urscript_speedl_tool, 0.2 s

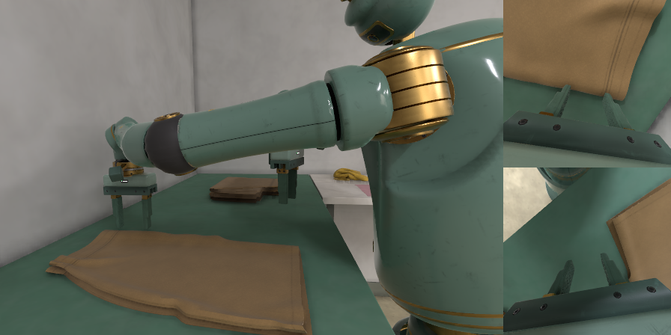R 87 156 671, 0 100 0, -46 0 -89, 50. L -289 215 657, 1 100 0, -99 1 13, 60. Base. Camera 259, 0 12 99, 100 1 0

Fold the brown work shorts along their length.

speedl(in_tool([0.000, 0.000, 0.000, 0.00, 0.00, 0.00]), a=5) # right
rq_move(139) # right
speedl(in_tool([0.011, 0.021, 0.011, -0.02, -0.02, 0.00]), a=5) # left
rq_move(115) # left
set_base([0.000, 0.000, 0.00])
